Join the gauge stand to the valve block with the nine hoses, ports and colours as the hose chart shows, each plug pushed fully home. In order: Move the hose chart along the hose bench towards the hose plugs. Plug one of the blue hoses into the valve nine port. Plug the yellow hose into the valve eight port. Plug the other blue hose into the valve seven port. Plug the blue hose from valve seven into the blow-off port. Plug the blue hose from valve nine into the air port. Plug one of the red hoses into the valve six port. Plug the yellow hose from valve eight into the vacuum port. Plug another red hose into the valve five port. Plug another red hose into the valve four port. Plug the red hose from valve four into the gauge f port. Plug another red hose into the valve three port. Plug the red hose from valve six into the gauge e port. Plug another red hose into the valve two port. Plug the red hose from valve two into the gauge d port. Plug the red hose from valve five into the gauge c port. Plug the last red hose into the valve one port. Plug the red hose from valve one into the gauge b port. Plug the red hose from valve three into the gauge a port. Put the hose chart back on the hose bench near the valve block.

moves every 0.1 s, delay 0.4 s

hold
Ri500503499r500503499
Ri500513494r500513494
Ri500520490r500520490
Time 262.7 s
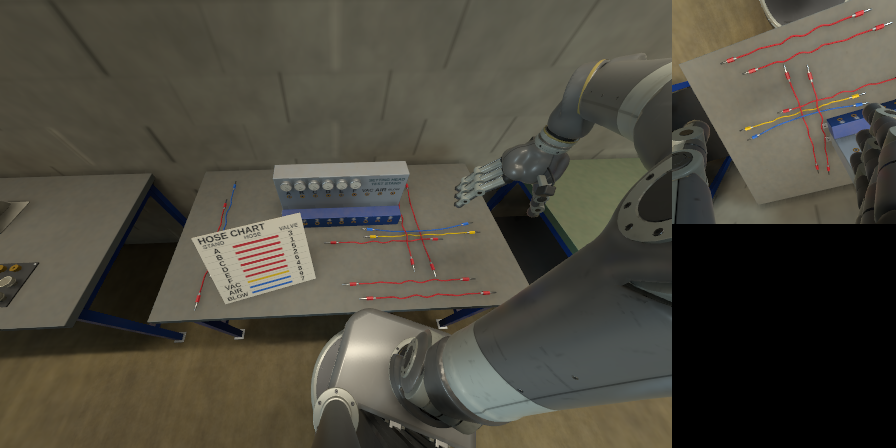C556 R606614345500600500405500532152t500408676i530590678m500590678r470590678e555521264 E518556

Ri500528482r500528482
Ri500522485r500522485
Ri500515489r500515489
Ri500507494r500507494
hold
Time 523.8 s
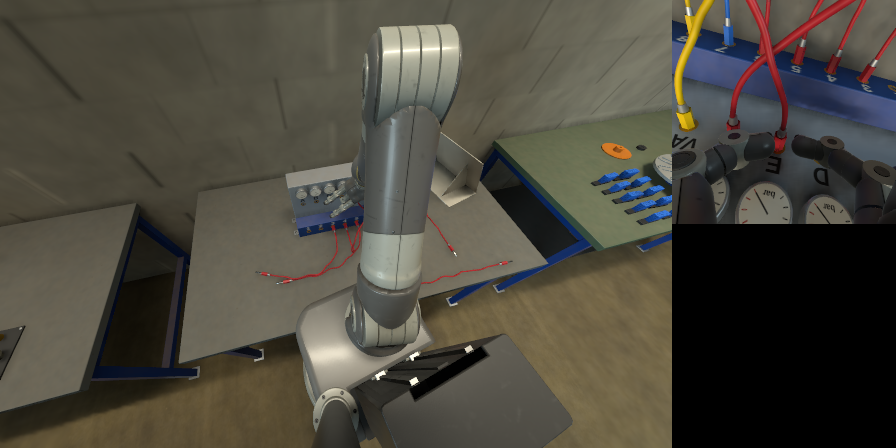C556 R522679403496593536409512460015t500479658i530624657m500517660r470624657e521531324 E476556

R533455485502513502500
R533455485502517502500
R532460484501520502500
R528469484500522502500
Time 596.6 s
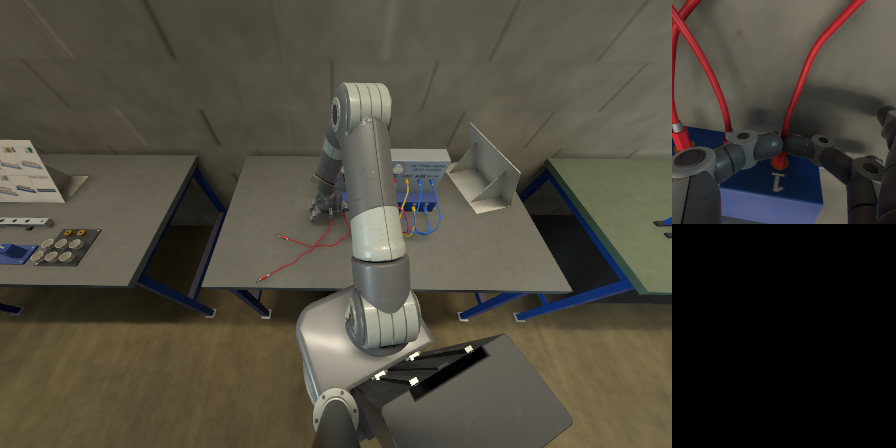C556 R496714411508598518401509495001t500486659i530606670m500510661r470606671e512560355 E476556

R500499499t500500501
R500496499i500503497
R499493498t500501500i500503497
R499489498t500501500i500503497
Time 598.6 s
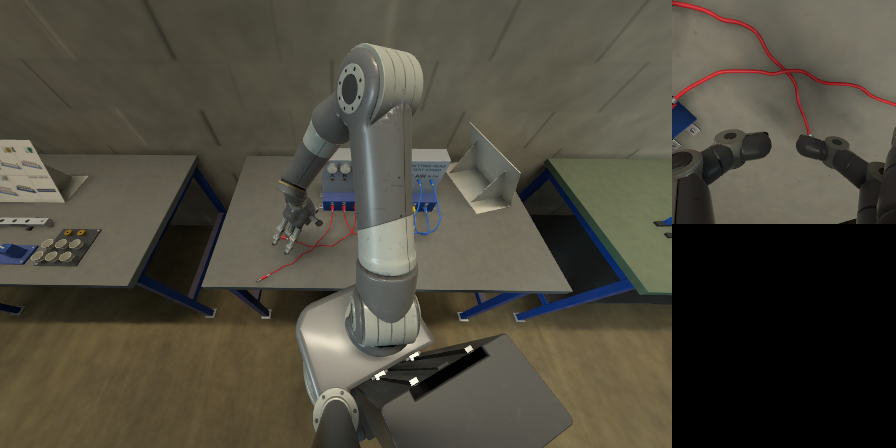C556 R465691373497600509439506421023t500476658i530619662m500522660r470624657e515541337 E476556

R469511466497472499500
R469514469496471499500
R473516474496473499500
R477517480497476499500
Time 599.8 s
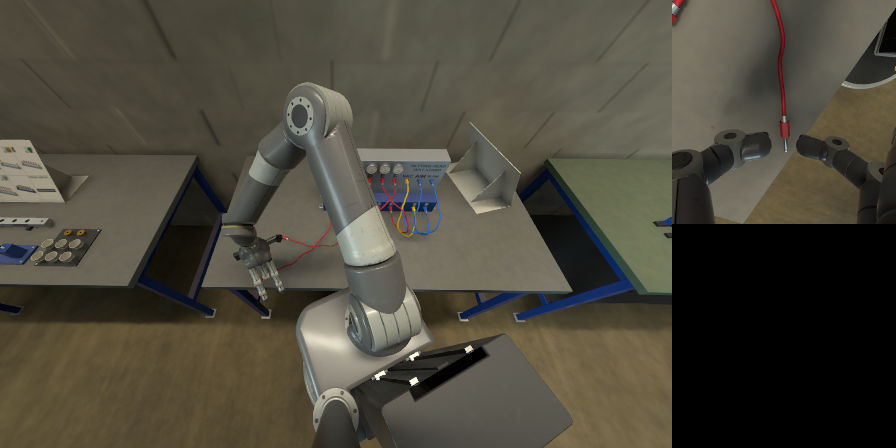C556 R431704337502600495546495411023t500476658i530619662m500522660r470624657e492559348 E476556

R501506500500499500500t500502499m500498499
R501512500t500507498i500503497m500491496r500497503
R501517499500499500500t500503500i500506495m500497499r500500501
R502520499500499500500t500507498i500503498m500490496r500496504
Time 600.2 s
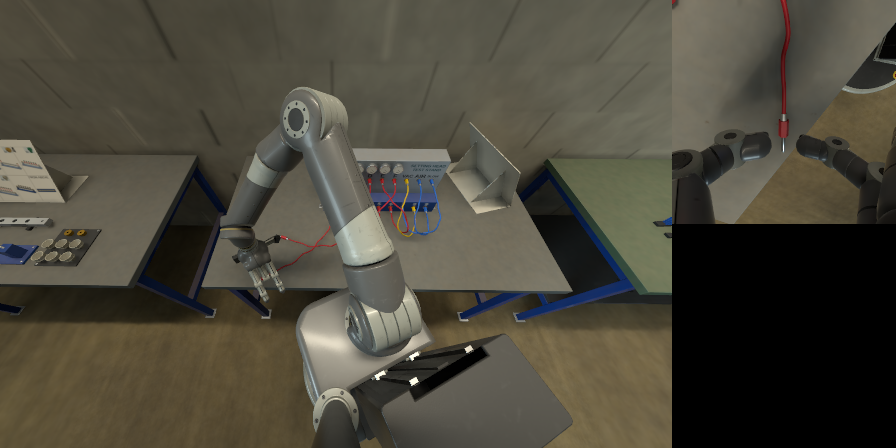C556 R430706336502600496550495413023t500476658i530619662m500522660r470624657e490560349 E476556

R502522499500499500500t500500501i500506494m500502502r500501499
R501521499500499500500t500502499i500502498m500496499r500498501
R501518500t500498501i500503497m500505503r500503498
R501514499m500503502
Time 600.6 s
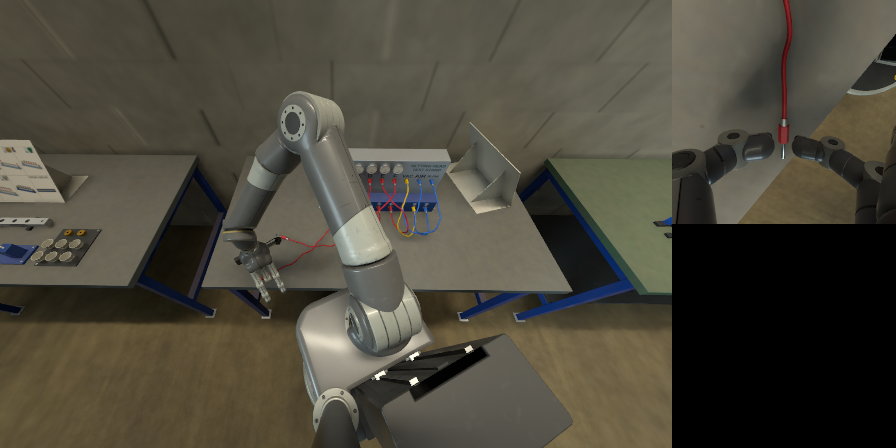C556 R430710336503600495551495414014t500480657i530618662m500517658r470623658e488563350 E476556

R500510499t500498501
R500507500
hold
R501501500
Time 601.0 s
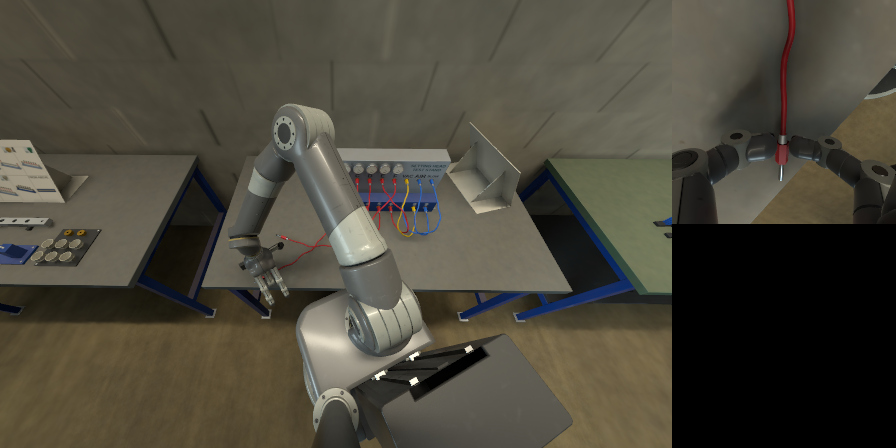C556 R431720335503600495552494415010t500481657i530623658m500515658r470622659e483569351 E476556

hold
Rt500504501m500496500
Rm500495500
Rt500504501m500495500
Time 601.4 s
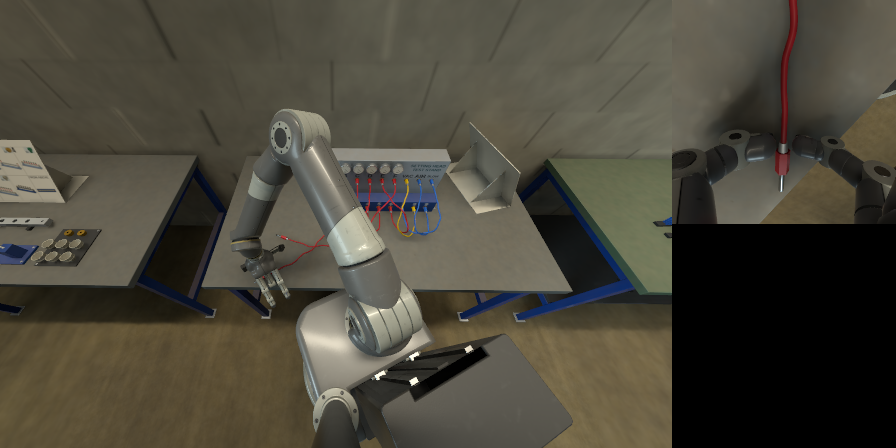C556 R431723335503600496552495415014t500480657i530624657m500518660r470625657e482571352 E476556

Rt500503501m500495500
Rt500503501m500495500
Rm500495500
Rt500502499i500499501m500493496r500499501
Rt500511493i500494505m500480487r500494505
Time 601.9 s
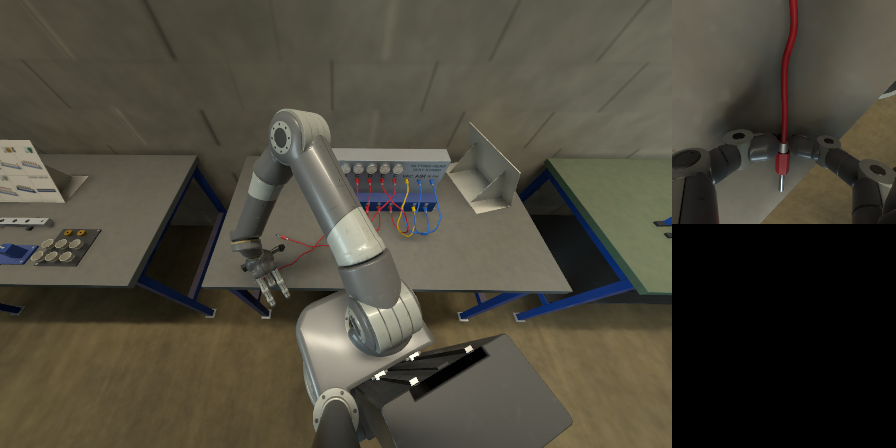C556 R431723336503600496552495415007t500484657i530624657m500514660r470625657e481571352 E476556

Rt500519488i500493506m500469477r500493506
Rt500517490i500492506m500472480r500492506
Ri500492506m500474481r500492506
R500498500i500492506m500473480r500492506
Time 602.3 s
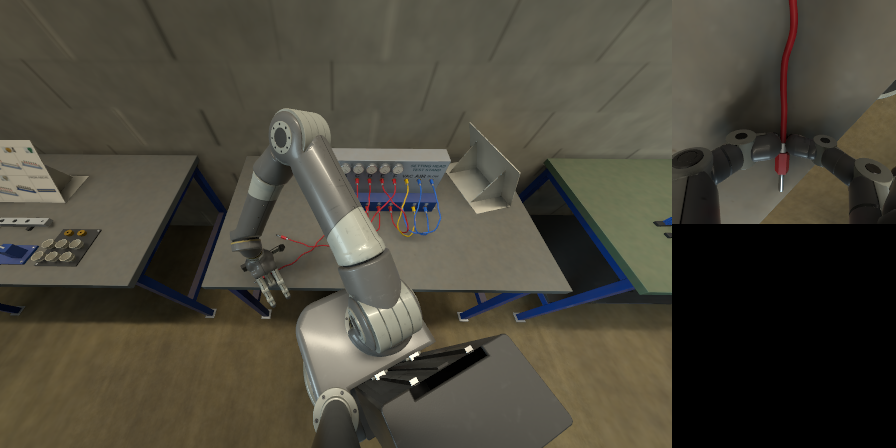C556 R431723336503600496552495415003t500485658i530624657m500511661r470625657e482571352 E476556

R500495500t500517490i500492505m500472480r500492505e504498501
R500491499t500515491i500492505m500475482r500492505e506495501
R500487500t500513492i500492505m500477485r500492505
R500486500t500511494m500480488
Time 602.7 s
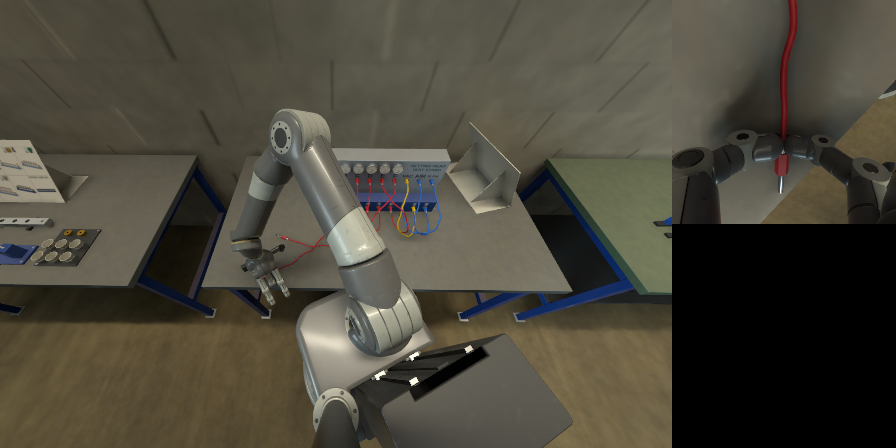C556 R431723335503600495552495415000t500487656i530616664m500509659r470616664e482571352 E476556

R500487500t500509495i500498501m500483490r500498501
R500489500t500507496i500502499m500487492r500502499
R500492500t500505497i500505497m500490494r500505497
Rt500503499i500507496m500494497r500507496
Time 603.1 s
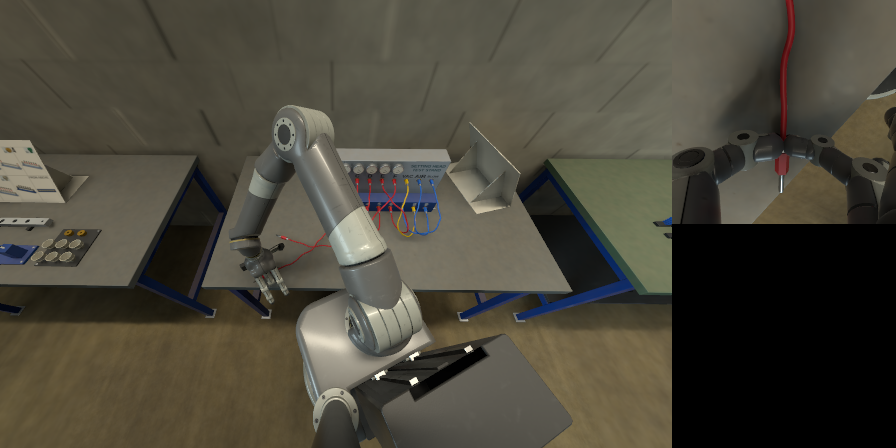C556 R431719335503600496552495415000t500487657i530606670m500509660r470607670e484569352 E476556

Ri500508495r500508495
Ri500508495r500507495
Ri500506496r500506496
hold
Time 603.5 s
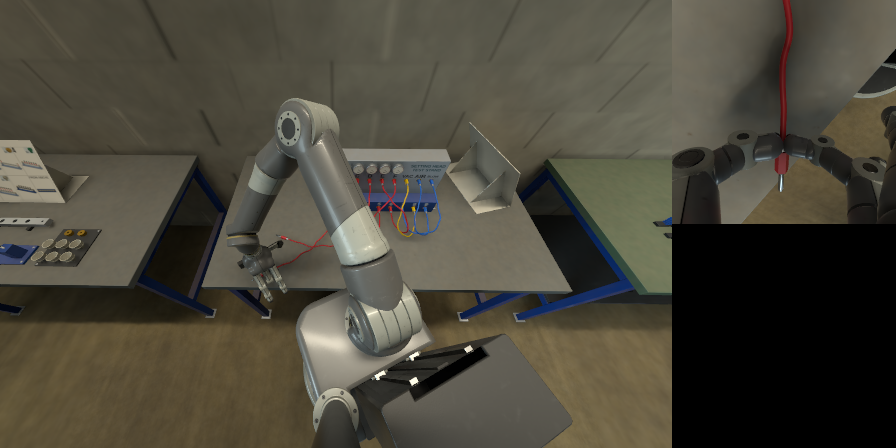C556 R431714335503600496552495415000t500487657i530606671m500509660r470606670e486566351 E476556

Rr500501499
R501498501500501500500
R504494505500504500500r500499501
R509489509501508501500
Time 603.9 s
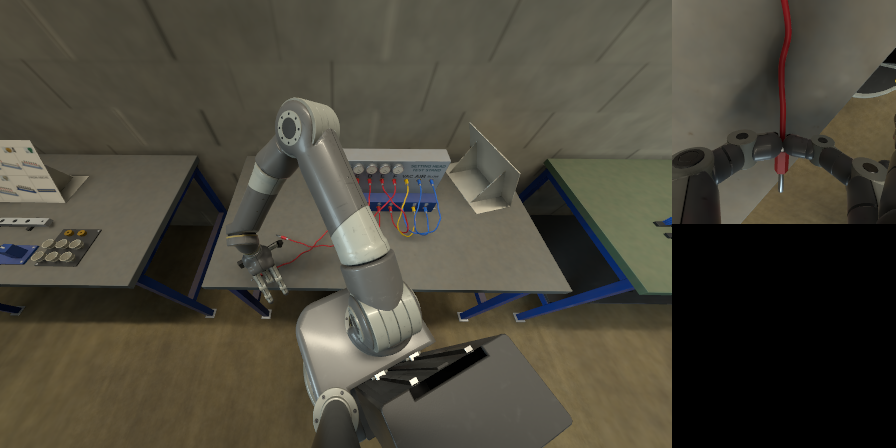C556 R431714335503600495552495415000t500486658i530616665m500509661r470616664e486566351 E476556

R515485514501513501500
R521481520501518500500r500500499
R527479526502522500500r500502498
R531479530502525501500r500501499
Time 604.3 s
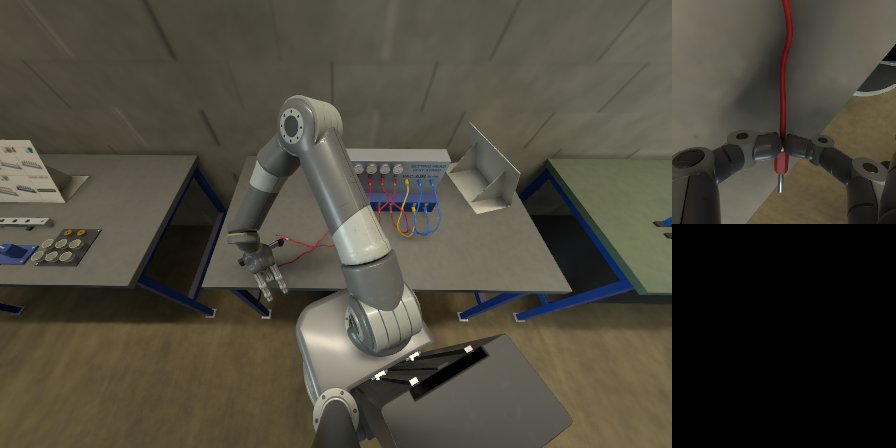C556 R432713337503600496548495412000t500486658i530616664m500509661r470616664e488565351 E476556

R533482532502526501500
R535485533502527500500i500501499
R535487533502526500500
R536488533502526500500r500501499
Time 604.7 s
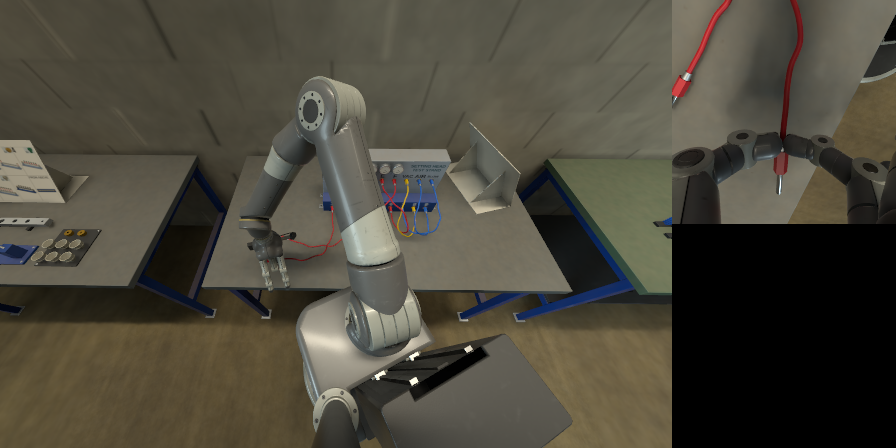C556 R442704347500600498520498402000t500486658i530616664m500509661r470616664e498556348 E476556

R536489533502526500500
R536490533502526499500
R536491533502526499500
R537492534502526499500
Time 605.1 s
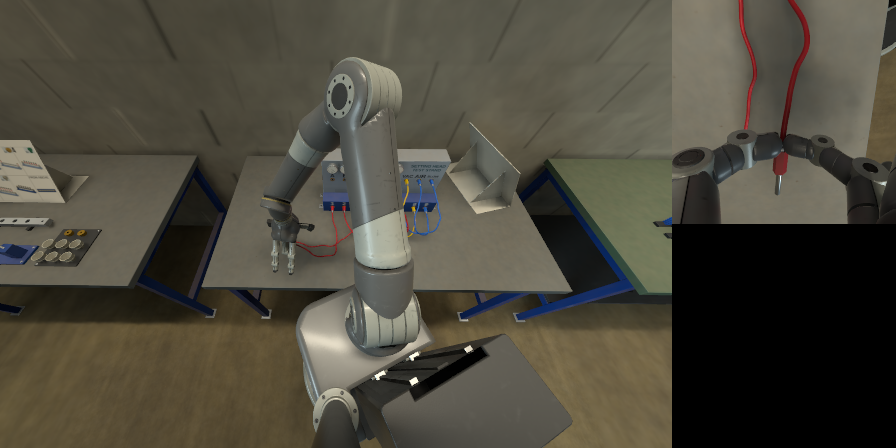C556 R458697361499600501479501402000t500486658i530617663m500509661r470616664e511548344 E476556

R537493533503526499500e517497496
R537492534503526499500e515498497
R536492534503526499500
R535492535503526499500t500505497i500499501m500492496r500499501
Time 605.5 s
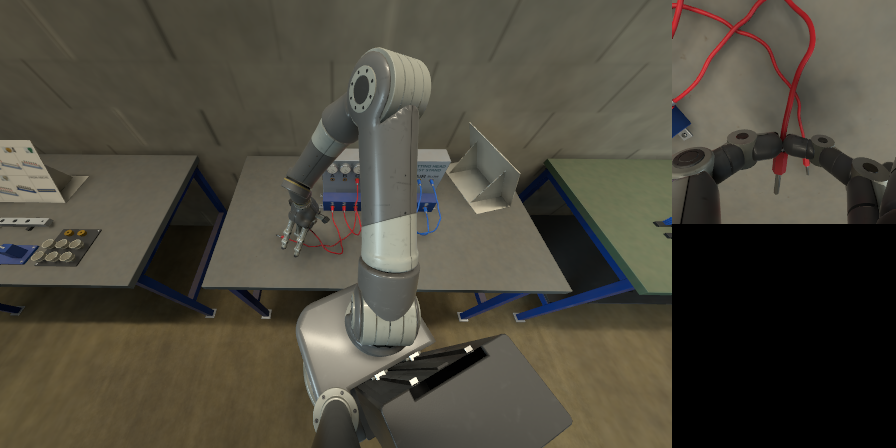C556 R474693376501600504442504419000t500486658i530617663m500509661r470617663e520544341 E476556

R534492535502526498500m500491495r500498502
R534493535502525498500t500506497i500498501
R530494533502523498500t500506496m500490494r500498502
R525496530502520498500t500507496i500498501m500489494
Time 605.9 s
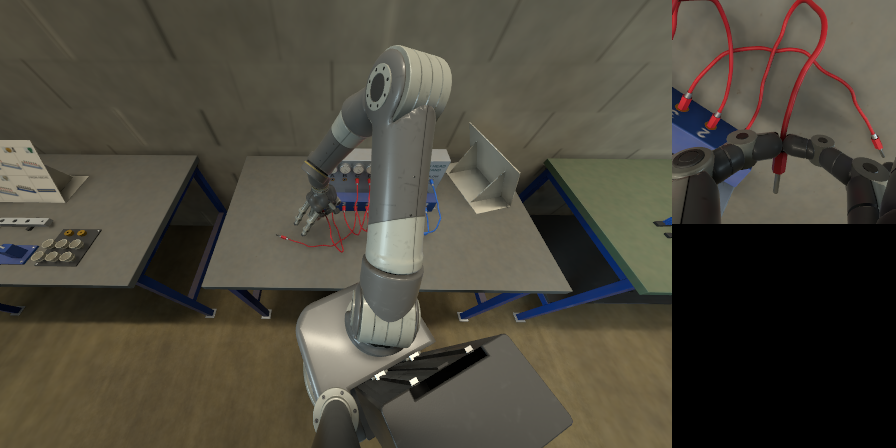C556 R490689391504600507414507449000t500486658i530617663m500509661r470617663e526543340 E476556

R518497525501516499500
R513499519500512499500t500508495i500498501m500488493r500502498
R510499513501508499500
R505500508501505499500t500509495i500498502m500486492r500502499
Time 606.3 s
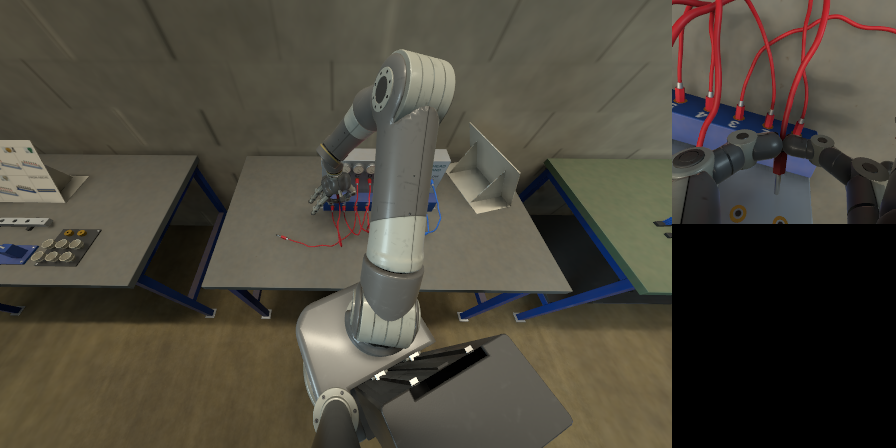C556 R504686406509599507402510484000t500486658i530615665m500509660r470616664e529544342 E476556

R502499504m500486491r500497502
hold
Rt500510494i500498502m500484490r500496503
R500500500t500511493i500498501r500496503
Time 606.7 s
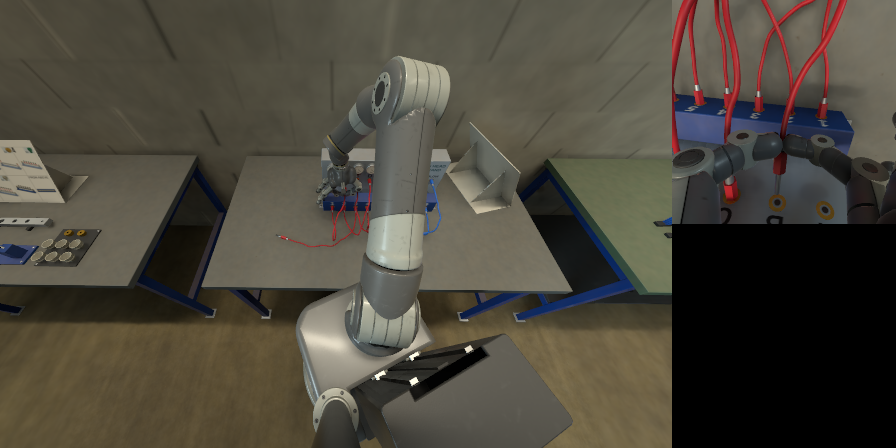C556 R510686414511599506401511501000t500486658i530613666m500509661r470617664e529548345 E476556

R500500501499500501500i500499500m500483489r500496502
R499500504497498502500t500512493m500482489r500497502
R498500507496497503500i500496502m500481488r500496502
R498500508497498503500t500512492i500492505m500480487r500493504
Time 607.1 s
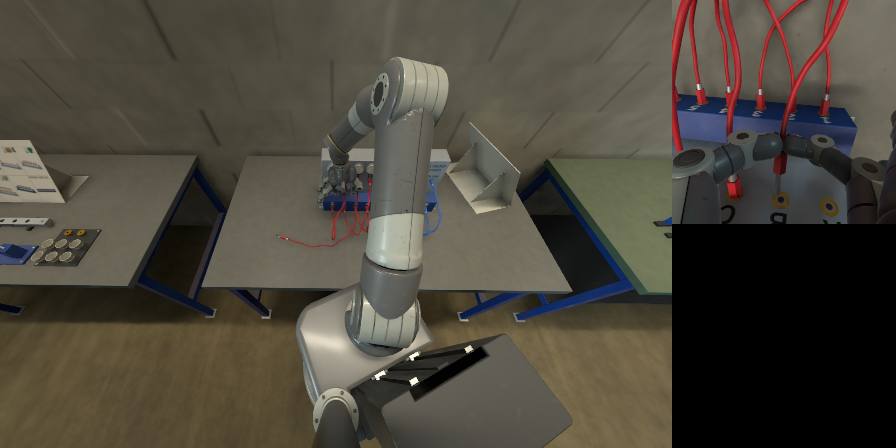C556 R510686415512599506401511502000t500486659i530612667m500509661r470613666e529548345 E476556

R500500507t500513492i500492505r500492504
R500499505501499500500i500492505r500492505
R500497504504498500500t500512493i500493504m500481488r500492504
R499494503509496500500i500494503r500493503
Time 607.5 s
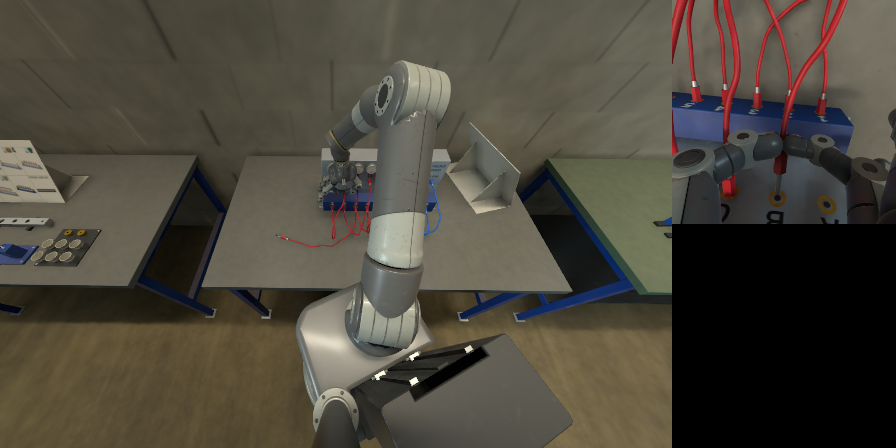C556 R509686417508600502400508499000t500486659i530609668m500509661r470609669e531550347 E476556

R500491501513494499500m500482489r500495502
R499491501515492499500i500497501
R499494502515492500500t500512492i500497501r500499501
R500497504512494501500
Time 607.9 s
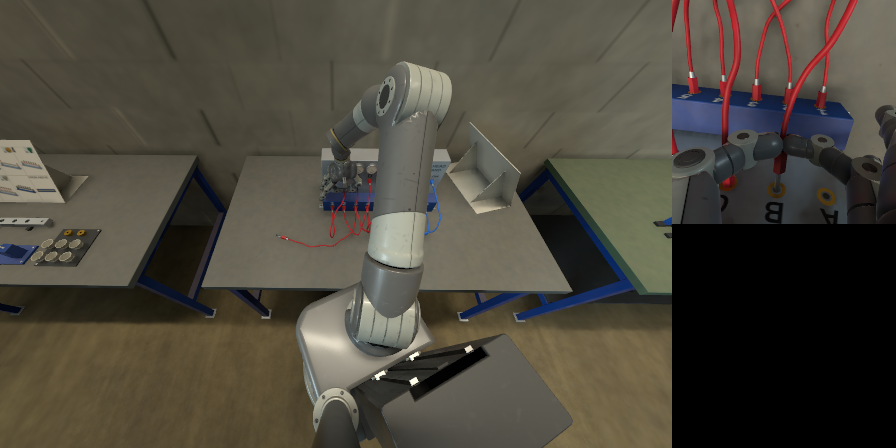C556 R510685419507600506400508497000t500486659i530600674m500509661r470599674e532551347 E476556

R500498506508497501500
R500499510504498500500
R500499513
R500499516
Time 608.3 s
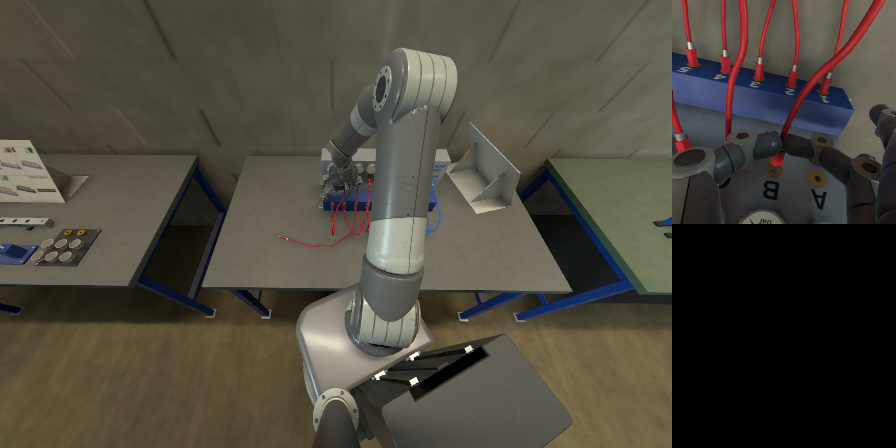C556 R509683420506596527401510488000t500486660i530595676m500509661r470596676e529543341 E476556

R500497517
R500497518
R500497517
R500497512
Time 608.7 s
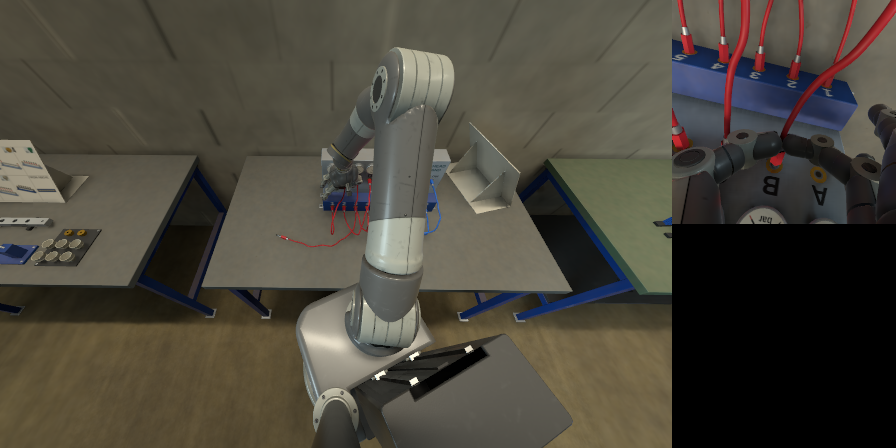C556 R509684423505595531401510486000t500486660i530595676m500509661r470595676e528543340 E476556

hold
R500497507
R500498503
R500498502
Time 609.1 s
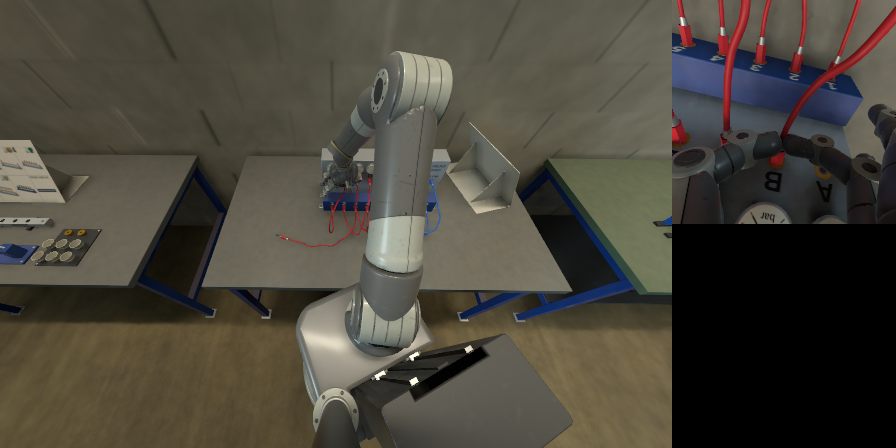C556 R510684426505595531401510487000t500486660i530595676m500509661r470595676e529545343 E476556

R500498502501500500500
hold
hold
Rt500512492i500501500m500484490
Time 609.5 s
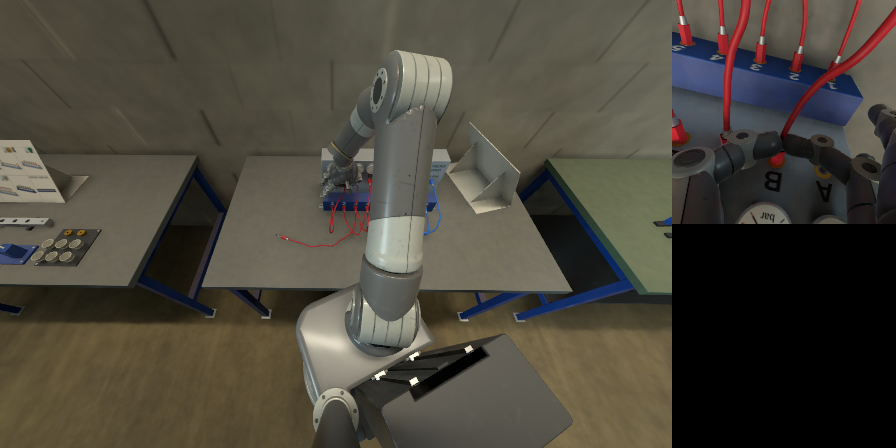C556 R510684425505595532401510486000t500486660i530595676m500509661r470595676e528544342 E476556

Rt500508494i500509496m500490493r500509496
Rt500500496i500517491m500501497r500517491
Rt500496498i500523486m500508499r500521487
Rt500495498i500520486m500509500r500516489
Rt500495499i500513490r500514490
Ri500506494m500503501r500510492
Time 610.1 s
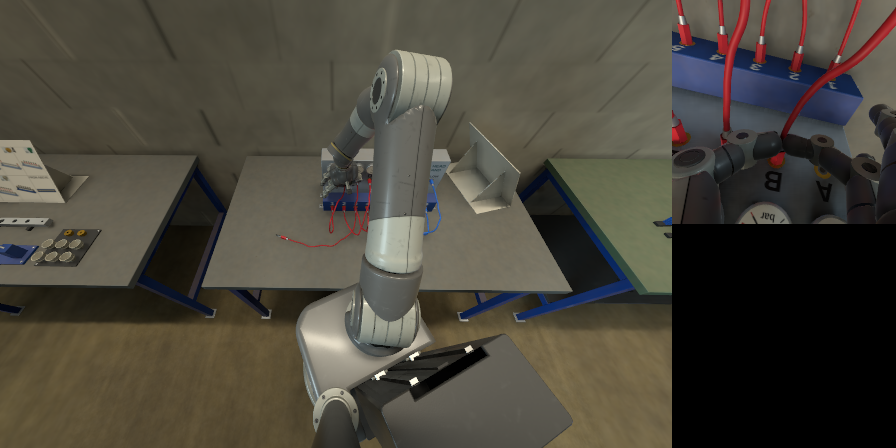C556 R509684425505595532401510486000t500485660i530597675m500509661r470596676e528544341 E476556

Rt500497500i500505496
Ri500505496
R501497501t500498501
R501494499t500499501
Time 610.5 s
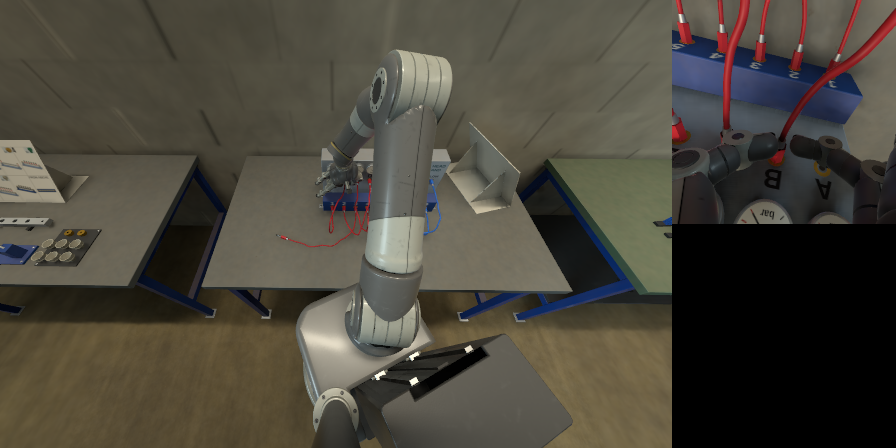C556 R509683425505594532401510486011t500482657i530620661m500517660r470618663e528544341 E476556

R500491496t500501501
R498488494499500500500
R493488490498497500500
R488489485496493501500t500496500m500505500
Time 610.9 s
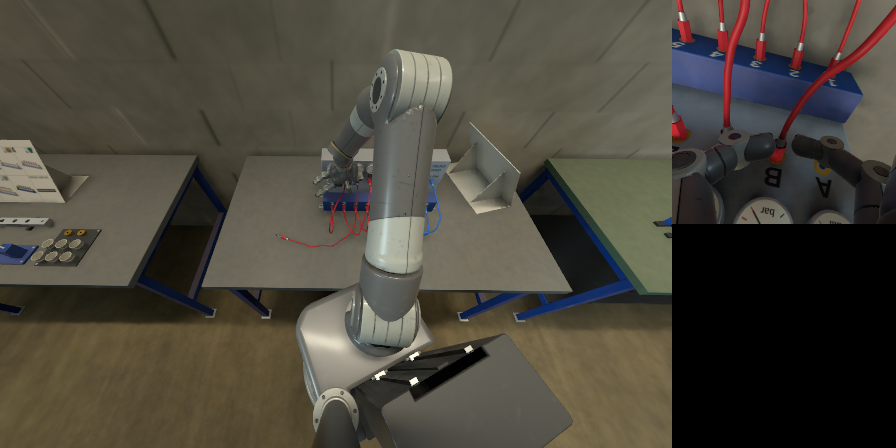C556 R509683426505594533401510486014t500480657i530623658m500517660r470624657e528544341 E476556

R481488480494490501500
R474488476492487501500m500504500
R466494472492483501500
R461501469494481501500
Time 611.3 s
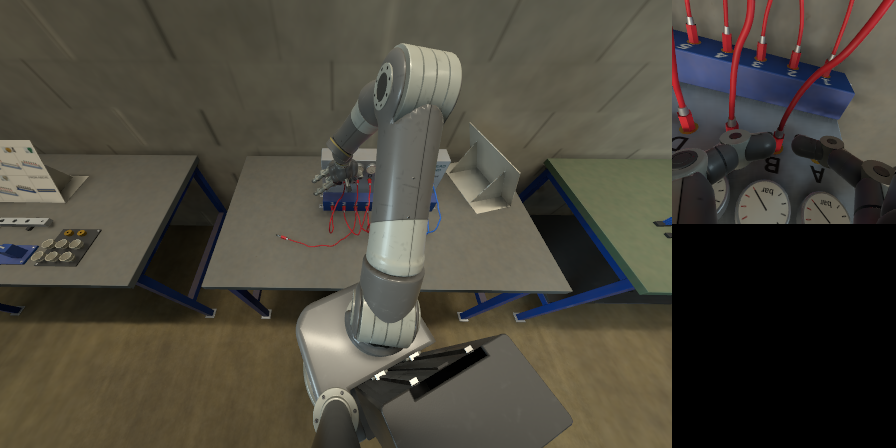C556 R508678423504595531402510484014t500480658i530625657m500517660r470624657e529541337 E476556

R460508469495480501500
R459513470495480501500e500507509
R459518471496481501500e497511514
R460520474496482501500e491512516
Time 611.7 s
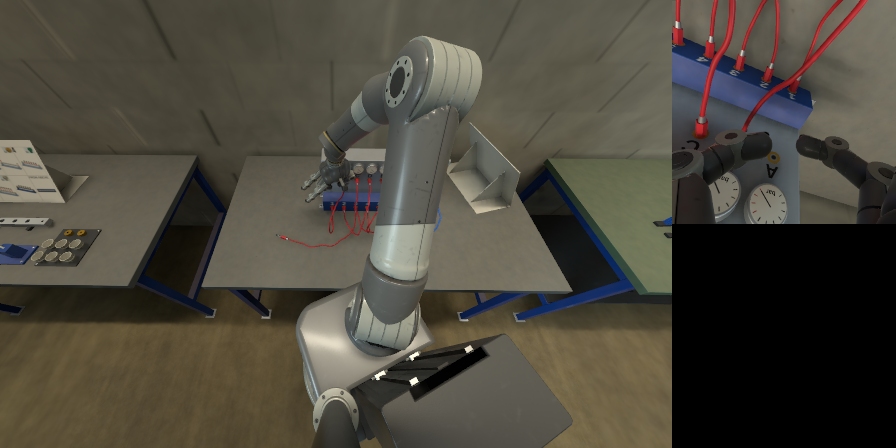C556 R497674412498597522407506464022t500476658i530625657m500522660r470624657e532538334 E476556

R460523474496483500500e485515520
R459525475496483499500
R460528477495483498500
R463529479495484498500
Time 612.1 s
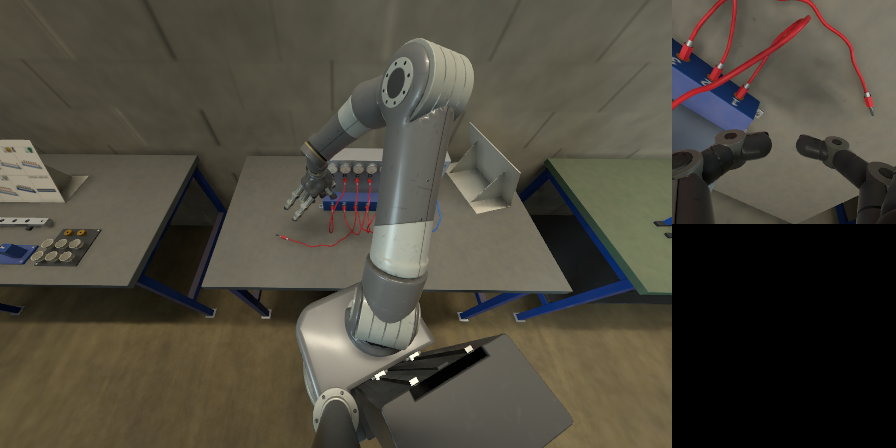C556 R479679399492599514422502438023t500476658i530625657m500522660r470624657e531541337 E476556

R468528481495486497500
R473525485496487497500
R479521489497489497500
R485518492498492497500
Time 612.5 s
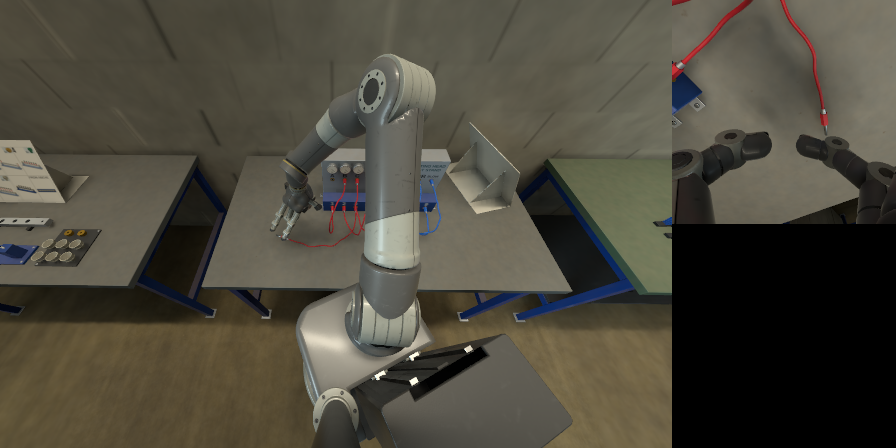C556 R461690388491599505441499419023t500476658i530625657m500522660r470624657e522549347 E476556

R490513495498495498500
R494508497499497499500
R497503499500498500500
hold
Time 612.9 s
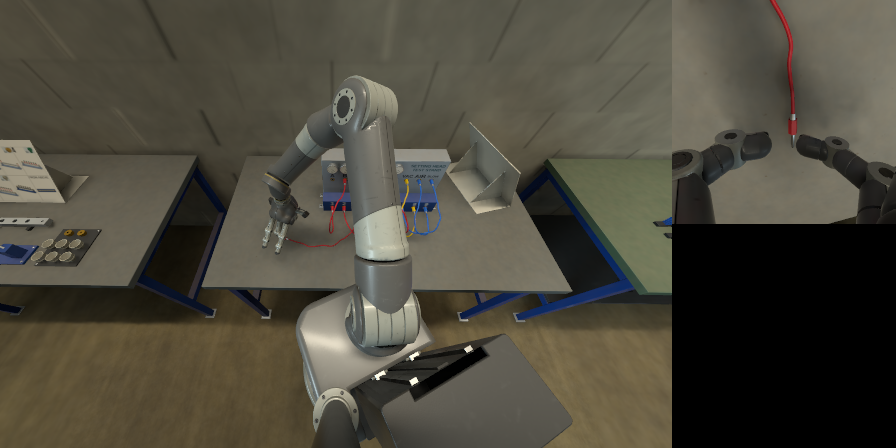C556 R449702381496600497459495409023t500476658i530625657m500522660r470624657e512560355 E476556

hold
hold
R500506499t500502500m500499500
R500512499t500505499i500498502m500495498r500499501
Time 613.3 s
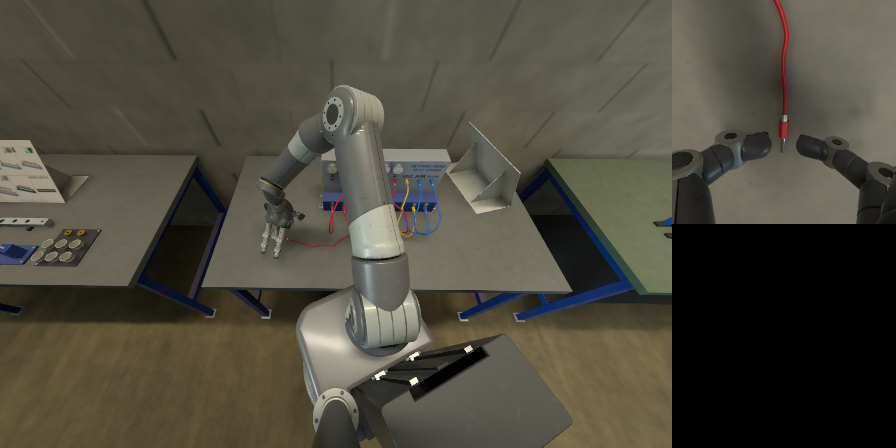C556 R445706379498600495464495407023t500476658i530625657m500522660r470624657e508564357 E476556

R500518499500501500500t500503500i500499500m500497500r500500499
R501521498t500504498i500498502m500494497r500499501
R501522498t500500501i500500499m500500501r500501499
R500521499t500502499i500501499m500495498r500498501
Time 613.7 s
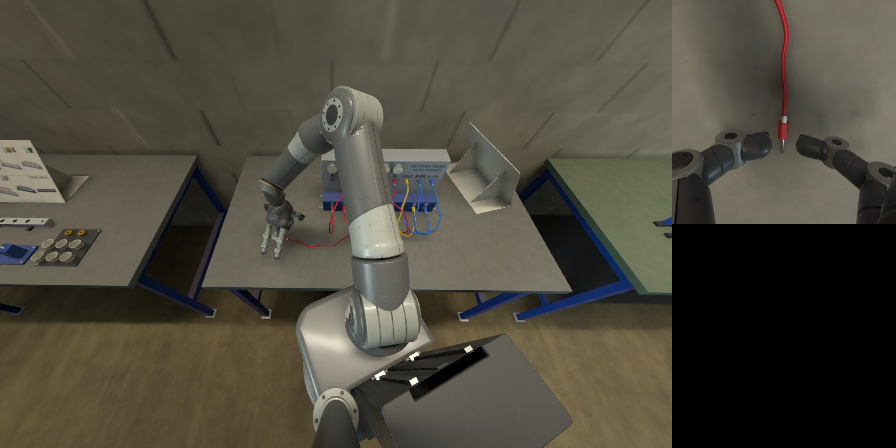C556 R445708379498600495464495407022t500477658i530625657m500522660r470624657e508564357 E476556

R499518499t500499501i500504496m500502502r500500499
R499515499r500501499
R500510500
R500507500m500501500
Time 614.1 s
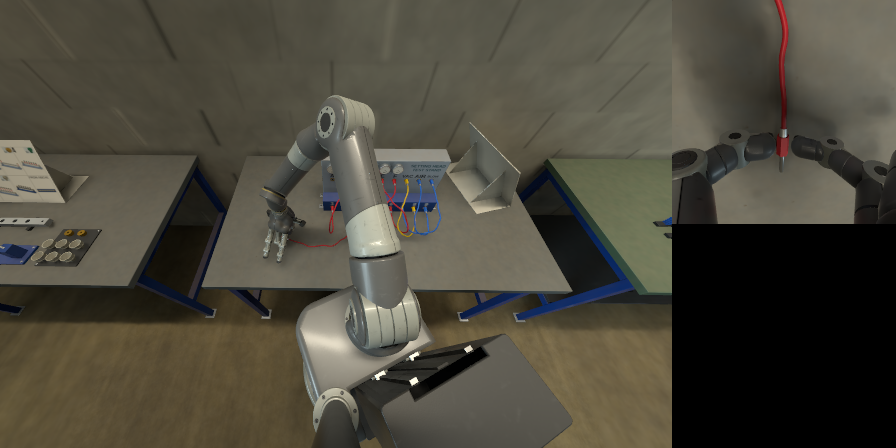C556 R446717378498600495463495407014t500480657i530621660m500517659r470624657e505569360 E476556

R500504500
R500502499
hold
Rt500503501i500504497m500496500
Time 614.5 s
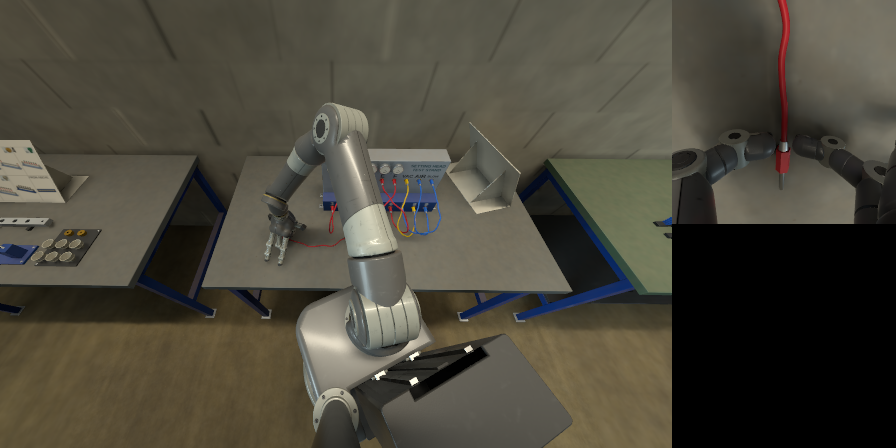C556 R445723378498600495463495407015t500480658i530621660m500518660r470625656e502574362 E476556

Rt500504501m500495500
hold
Rt500503501m500495500
Rt500503501m500495500
Rm500495500
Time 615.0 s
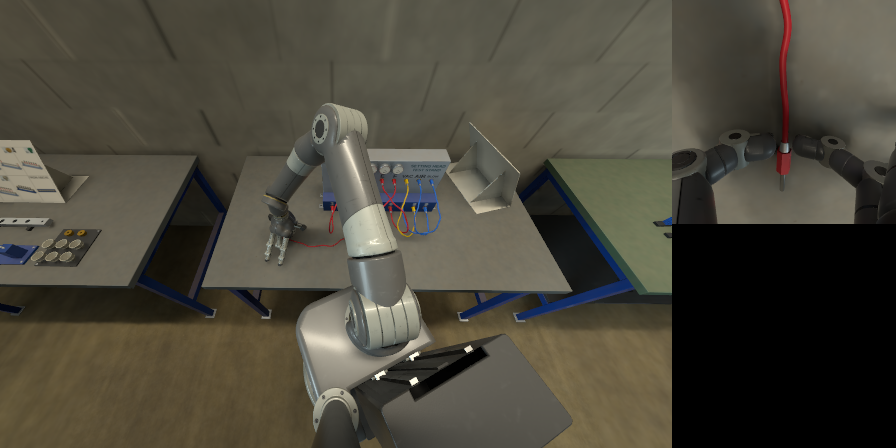C556 R445723378498600496463495407014t500480657i530622660m500518660r470625657e502574362 E476556

Rt500501499i500499501m500494497r500499501
Rt500511494i500494505m500481488r500494505
Rt500518488i500493506m500470477r500493506
Rt500520487i500493506m500468475r500492506
